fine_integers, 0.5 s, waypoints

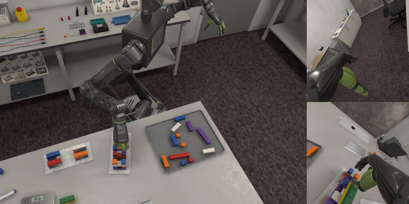R 197 -604 213, -1 -1 -100, 58 -81 0, 37, tips 15 21 124, 24 73 126, 6 73 125, -10 40 66, -22 39 60. L 367 344 367, 0 0 -100, -100 0 0, 96, tips 15 12 123, 21 -106 124, 4 -106 125, -13 -107 122, -28 -104 102. Base. Camera 542 -1142 1469, -21 55 -81, 90 42 6
19742,-60387,21337,29842,9615,-138,3693,1534,2099,12413,2356,7268,12568,616,7317,12530,-998,4004,6628,-2168,3926,5962,36679,34365,36703,22209,-22210,1,9600,1503,1197,12309,2111,-10565,12424,401,-10618,12530,-1256,-10691,12154,-2816,-10436,10223,0,0,0

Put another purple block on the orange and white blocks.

29853,-49538,18120,25780,17952,77,3729,1544,2061,12418,2355,7289,12571,614,7337,12536,-999,4007,6636,-2147,3926,5971,36713,34368,36690,22203,-22204,2,9600,1502,1197,12309,2111,-10565,12424,401,-10618,12530,-1256,-10691,12154,-2816,-10436,10223,-4,0,1
